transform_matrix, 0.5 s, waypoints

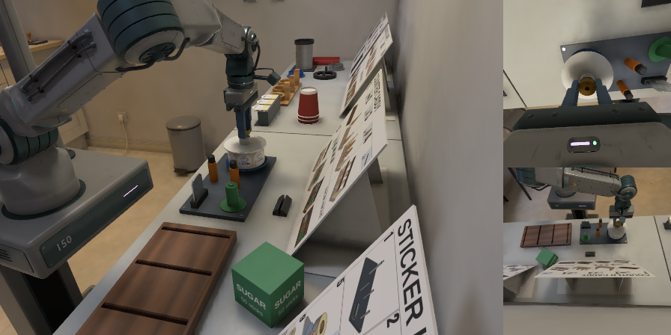R 377 372 878, -2 1 -100, 6 -100 -1, 31. Camera 745 -404 1235, -37 80 -48, 92 38 -6
matrix: 0.998 0.063 -0.015 0.377 0.063 -0.998 0.012 0.372 -0.014 -0.013 -1.000 0.878; gripper: 0.031

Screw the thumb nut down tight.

matrix: 0.397 -0.918 -0.011 0.377 -0.918 -0.397 0.009 0.373 -0.012 0.007 -1.000 0.877; gripper: 0.000
